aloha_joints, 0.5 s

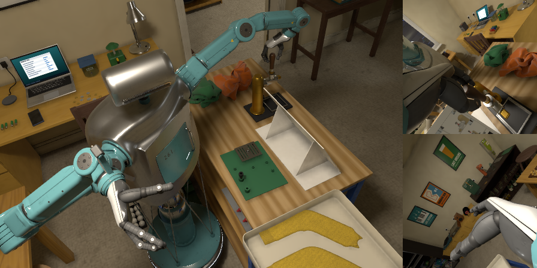R joints 32 103 23 137 -114 76 -12, 408 -357 642, 93 37 0, 35 -89 -29, 96, tips 15 -12 123, 21 106 124, 4 106 125. L joints -37 120 -12 37 -38 116 -12, 244 673 322, 0 0 -100, 78 62 0, 34, tips 15 -22 124, 24 -71 125, 6 -72 125. Torso joints 372. Base. Camera 695 -556 1223, -42 54 -73, 85 51 -11
[-0.646, 2.093, -0.202, 0.654, -0.667, 2.028, -0.212, 0.36, 0.015, -0.022, 0.124, 0.024, -0.071, 0.125, 0.006, -0.072, 0.125, 0.559, 1.801, 0.405, 2.398, -1.997, 1.332, -0.203, 1.00, 0.015, -0.012, 0.123, 0.021, 0.106, 0.124, 0.004, 0.106, 0.125, 0.372, 0.000, 0.000, 0.000]

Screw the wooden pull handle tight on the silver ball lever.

[-0.637, 2.114, -0.254, 0.676, -0.637, 2.001, -0.241, 0.28, 0.015, -0.027, 0.124, 0.024, -0.066, 0.125, 0.006, -0.067, 0.125, 0.558, 1.803, 0.405, 2.398, -1.998, 1.331, -0.201, 1.00, 0.015, -0.012, 0.123, 0.021, 0.106, 0.124, 0.004, 0.106, 0.125, 0.372, 0.000, 0.000, 0.000]
